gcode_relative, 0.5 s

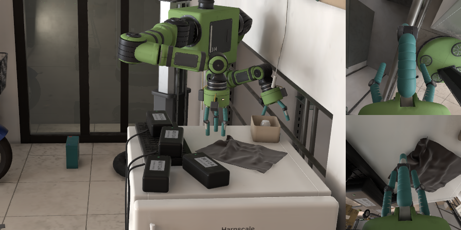R 370 -362 899, 3 0 -100, 46 89 1, 45. L 316 213 776, 48 0 -88, 0 -100 0, 102. Camera 1345 -1821 1513, -59 75 -31, 78 63 3

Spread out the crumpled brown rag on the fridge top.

T1 G91 G1 X0.9 Y-0.9 Z-14.8 A-0.1 B0.1 C-1.1 S44.8
